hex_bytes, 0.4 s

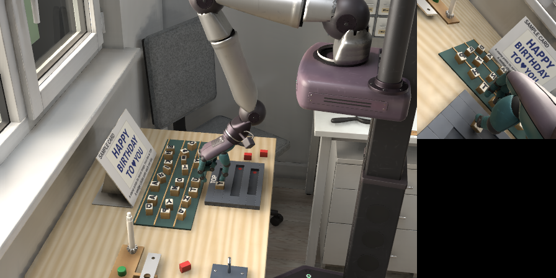R 14 924 1322, 0 100 0, -99 0 -11, 22, tips 15 21 124, 15 73 125, 7 44 74, -10 40 66, -22 39 59. Base. Camera 986, 0 51 86, 100 0 0

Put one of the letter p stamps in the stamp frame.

90F94D7FD803808468C4C800800800800800800800800800800800800800800800800800800
